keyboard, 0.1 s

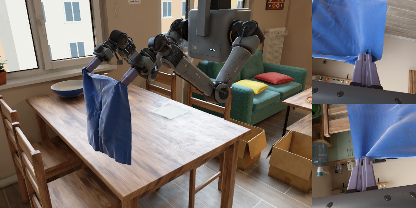R -314 264 1157, -63 60 -49, 62 1 -78, 2. L -123 264 922, -63 60 -49, 62 1 -79, 2. Base. Camera 658, -1 36 93, 100 2 0

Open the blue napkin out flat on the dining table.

R> r2 s1 x1 L> r2 s1 x2
